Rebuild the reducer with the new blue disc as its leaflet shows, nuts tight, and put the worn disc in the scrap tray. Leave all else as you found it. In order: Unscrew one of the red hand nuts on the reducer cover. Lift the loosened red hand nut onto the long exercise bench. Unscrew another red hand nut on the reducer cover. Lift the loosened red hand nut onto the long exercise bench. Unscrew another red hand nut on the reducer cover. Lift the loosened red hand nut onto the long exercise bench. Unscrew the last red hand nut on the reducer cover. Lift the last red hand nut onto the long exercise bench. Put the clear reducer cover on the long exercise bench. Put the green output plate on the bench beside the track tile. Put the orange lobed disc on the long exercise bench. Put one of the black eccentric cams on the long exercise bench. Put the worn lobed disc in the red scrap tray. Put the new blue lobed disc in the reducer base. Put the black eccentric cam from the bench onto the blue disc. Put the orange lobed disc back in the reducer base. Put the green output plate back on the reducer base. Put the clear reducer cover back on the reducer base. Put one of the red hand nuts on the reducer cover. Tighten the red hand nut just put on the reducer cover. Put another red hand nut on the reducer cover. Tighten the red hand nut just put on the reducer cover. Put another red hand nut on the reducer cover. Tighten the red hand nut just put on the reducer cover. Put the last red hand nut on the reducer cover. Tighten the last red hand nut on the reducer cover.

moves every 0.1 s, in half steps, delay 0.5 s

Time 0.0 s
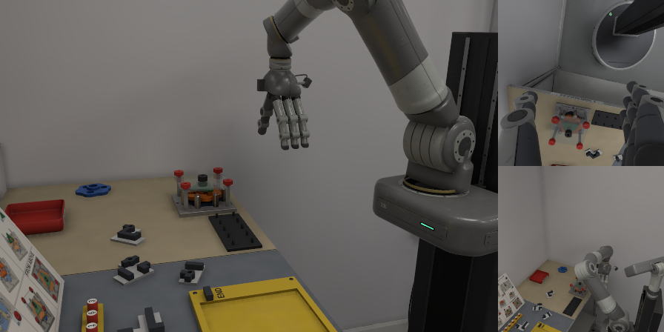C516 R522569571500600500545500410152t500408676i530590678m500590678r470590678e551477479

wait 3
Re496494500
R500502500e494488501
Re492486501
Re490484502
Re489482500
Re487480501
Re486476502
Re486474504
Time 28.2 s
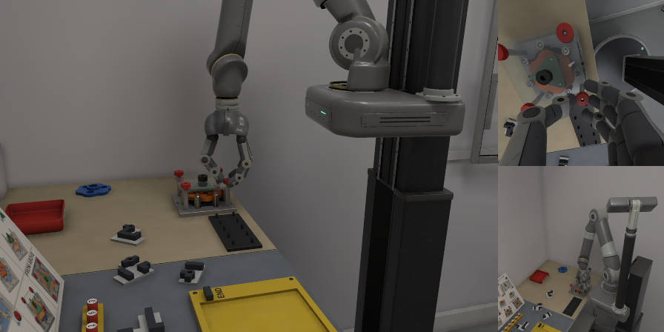C516 R488592546500600500600500502019t500481675i530513676m500523679r470512676e513427554

R501500502500528500500t500498500i500503500m500502500r500503500
R501502502500562500500t500497499i500505500m500504499r500504500
R500502500500596500500t500494500i500508501m500505500r500508501
R500500500500610500500t500493500i500509501m500503499r500510501
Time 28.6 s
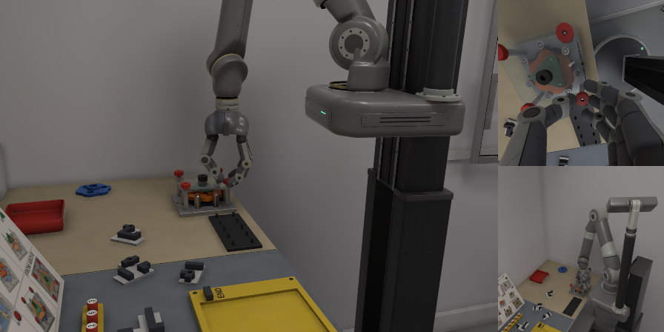C516 R488592546500600500600500499020t500480675i530512676m500523679r470512676e513427554

R501498502500610500500t500494501i500508502m500500499r500509502e497498466
R501500502500610500500t500497501
R501500502502612499500i500503501r500503501
R501500502502610499500i500502500m500499500
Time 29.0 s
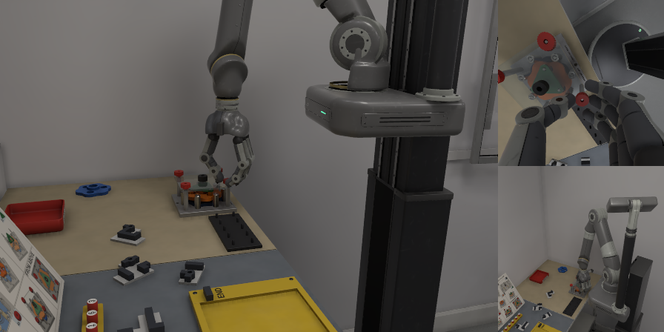C516 R489592547500600500589500455027t500477675i530517676m500527679r470516676e512427551

R502500499500610500500r500501500
R502500499500610500500r500501500
R503498500500610500500
R503500500500610500500
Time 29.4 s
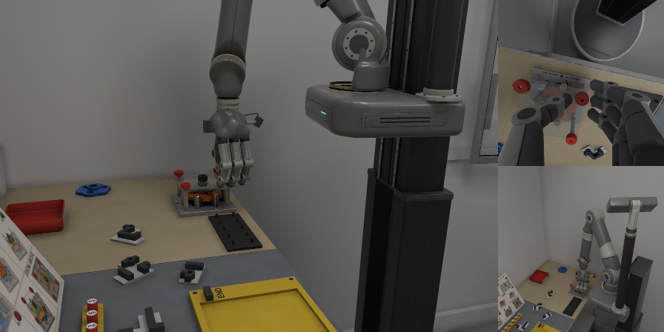C516 R489592547500600500524500403032t500471676i530524678m500527678r470525678e511427545

R502500499500610500500
R500500497500608500500
R500500497500608500500
R502500499500610500500
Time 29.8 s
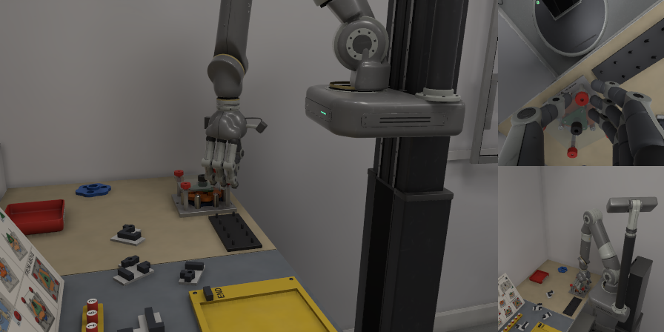C516 R489592547500600500443500418032t500471676i530526678m500526678r470526678e511427540

R502500499500610500500
R500500497500610500500e495506454
R500500497500608500500
R497500497500608500500
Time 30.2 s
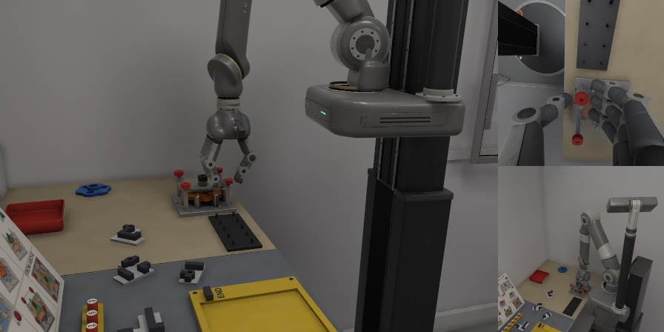C516 R489592547500600500401500489032t500471676i530526678m500526678r470526678e510427535

R499500498500610500500
R497500500500610500500
R499500498502610499500
R497500500502610499500
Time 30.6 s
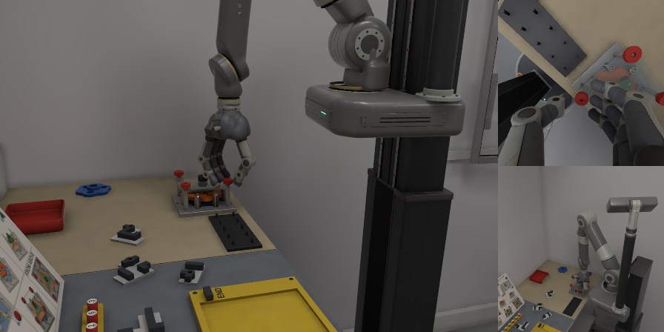C516 R489592546500600500426500567032t500471676i530526678m500526678r470526678e509428526

R498500501500608500500
R498500501501608502500
R498500501501606502500
R498500501500604500500
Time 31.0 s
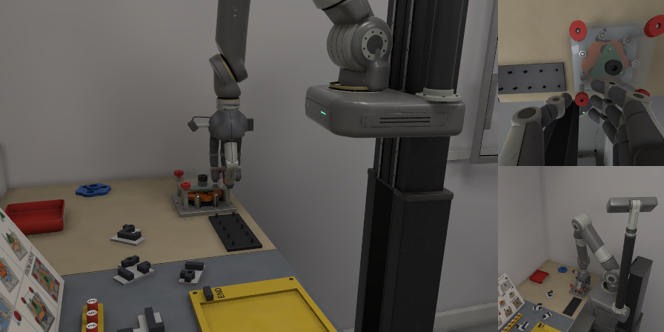C516 R489592546500600500502500600032t500471676i530526678m500526678r470526678e507431515

R498500501500604500500
R500500503502606499500
R501500502502606499500
R500500500500604500500
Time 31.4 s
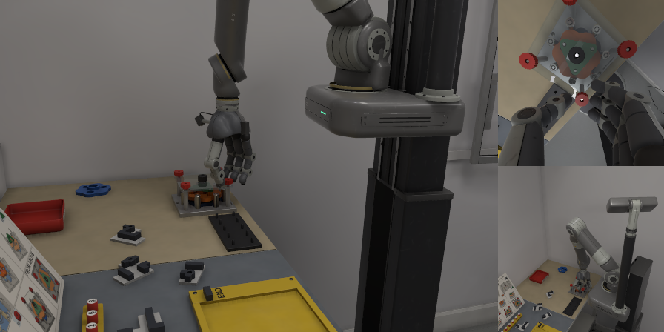C516 R489592546500600500576500565032t500471676i530526678m500526678r470526678e507435504

R500500503500604500500
R500500503500590500500
R500500500500564500500
R502500499500536500500
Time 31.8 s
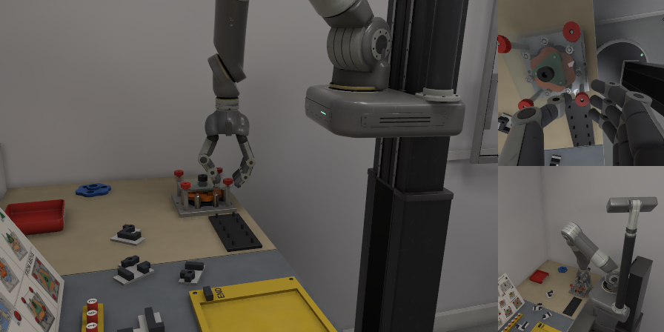C516 R489592546500600500599500490032t500471676i530526678m500526678r470526678e506441495

R501500502500514500500
hold
hold
Rt500501500r500499500
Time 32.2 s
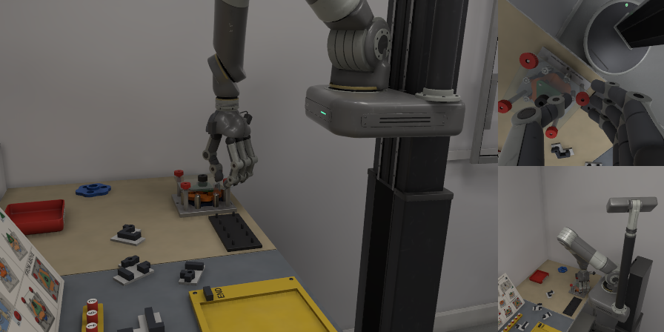C516 R488592547500600500575500434032t500471676i530526678m500526678r470526678e506445489

R500500500500498500500t500509500i500491500m500492500r500491500
R500500500500496500500t500512500i500488500m500489500r500488500
R500500500500494500500t500511500i500489500m500489500
R500500500500488500500t500500499i500502499m500500499r500502499
R498502501500470500500t500502497i500504499m500498498r500503499
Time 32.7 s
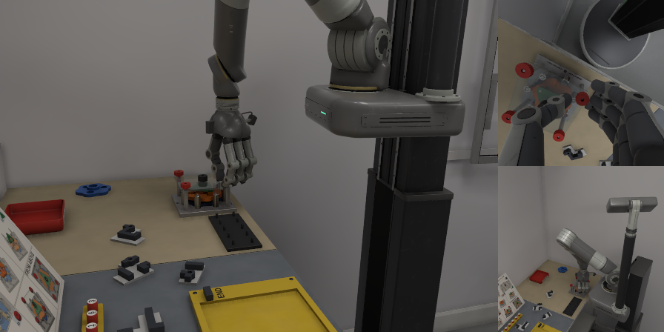C516 R489592547500600500568500426032t500471676i530526678m500526678r470526678e506446487

R500502500500450500500t500507495i500502498m500496497r500501498
R500500500500426500500t500509496i500498499m500494498r500497499
R500498500500404500500t500510497i500496499m500492498r500496499
R500498497500396500500t500509497
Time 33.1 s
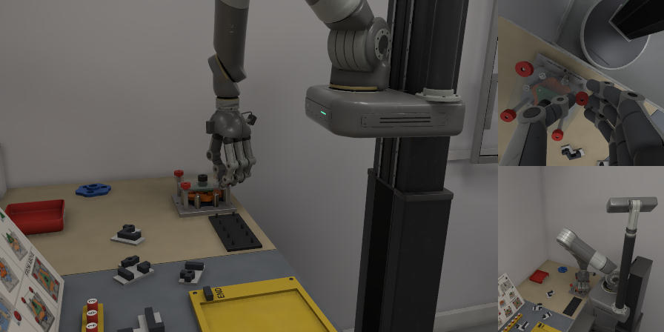C516 R489592547500600500571500429020t500479677i530515678m500522679r470515678e506445488

R502500499500396500500r500498500
R502500499500394500500i500498500m500491498r500498500
R502498499498394501500e504478539
R503498500498394501500m500490497
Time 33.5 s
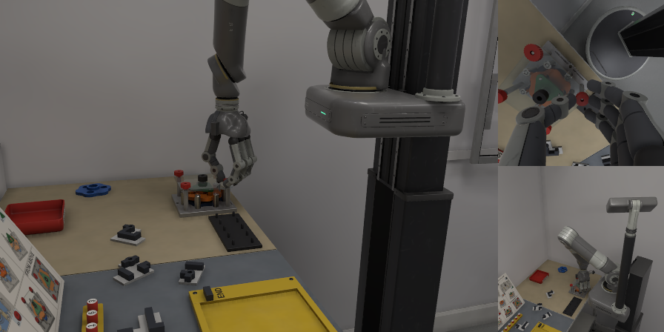C516 R488592547500600500591500459020t500480674i530518676m500523678r470517676e506443491

R503500500500392500500t500509497i500499500
R501500502500390500500r500499500
R501500502500390500500
R501500502500390500500
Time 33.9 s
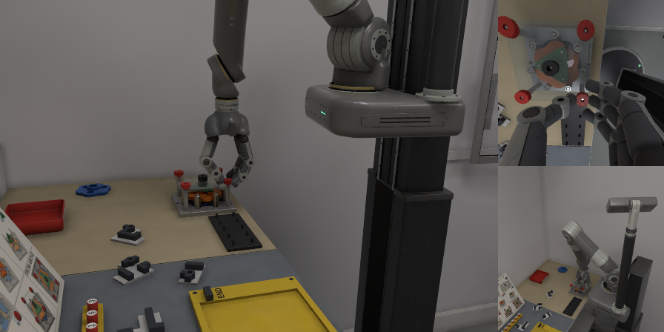C516 R488592546501600500593499537019t500481674i530515676m500523678r470514676e506437500

R501500502500388500500
R501500502499384498500
R500500503499384498500
R500500503498384501500
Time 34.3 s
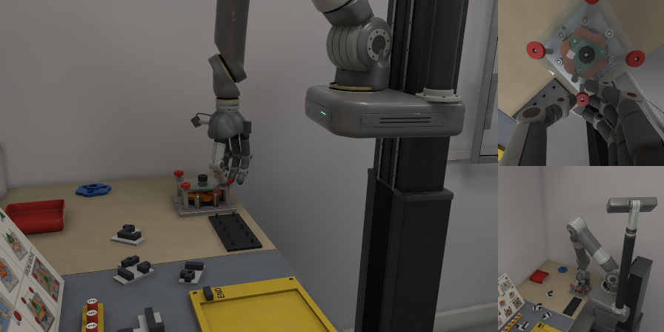C516 R489592546500600500535500594019t500480675i530514676m500523678r470513676e507433509

R500500503498384501500
R500500503499384498500
R498500501499384498500
R498500501500384500500m500490497
